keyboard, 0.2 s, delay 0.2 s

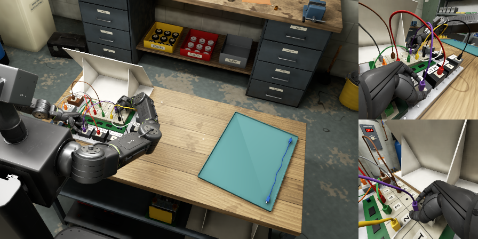R -263 1162 1110, -69 71 -16, -19 5 98, 14, tips 13 21 104, 13 58 105, 6 37 62, -8 34 55, -18 33 50. L -401 1158 969, 56 69 -46, -61 -4 -79, 14, tips 12 -21 104, 13 -59 106, 5 -37 61, -8 -34 54, -18 -33 48. Base. Camera 1214, 3 74 67, 100 -5 0

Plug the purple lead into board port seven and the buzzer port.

R> d4 r14 L> a3 r16 s1 little 0 0 1
